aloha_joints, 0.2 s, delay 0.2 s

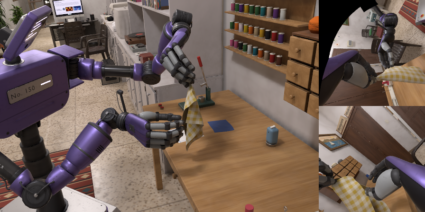R joints 50 -6 -57 97 -42 -75 146, 892 169 263, 80 60 -4, 60 -80 0, 38, tips 26 49 218, 37 114 220, 7 114 219, -22 115 213, -48 119 191. L joints 84 31 -27 82 92 -91 -83, 907 266 426, 65 -27 -71, 38 93 -1, 0, tips 24 -73 217, 37 -94 222, 7 -85 218, -22 -88 213, -48 -92 191. Torso joints 315. Camera 1422 -812 860, -48 77 -42, 86 50 -9
[1.459, 0.550, -0.471, 1.430, 1.609, -1.593, -1.456, 0.00, 0.024, -0.073, 0.217, 0.037, -0.094, 0.222, 0.007, -0.085, 0.218, -0.022, -0.088, 0.213, -0.048, -0.092, 0.191, 0.865, -0.101, -0.987, 1.695, -0.734, -1.306, 2.547, 0.23, 0.026, 0.049, 0.218, 0.037, 0.114, 0.220, 0.007, 0.114, 0.219, -0.022, 0.115, 0.213, -0.048, 0.119, 0.191, 0.315]

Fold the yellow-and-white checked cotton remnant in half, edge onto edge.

[1.458, 0.550, -0.471, 1.430, 1.609, -1.593, -1.456, 0.00, 0.029, -0.098, 0.208, 0.035, -0.073, 0.214, 0.007, -0.080, 0.216, -0.022, -0.089, 0.213, -0.048, -0.092, 0.191, 0.908, -0.097, -1.015, 1.654, -0.710, -1.314, 2.590, 0.23, 0.026, 0.049, 0.218, 0.037, 0.114, 0.219, 0.007, 0.114, 0.219, -0.022, 0.116, 0.213, -0.048, 0.119, 0.191, 0.316]
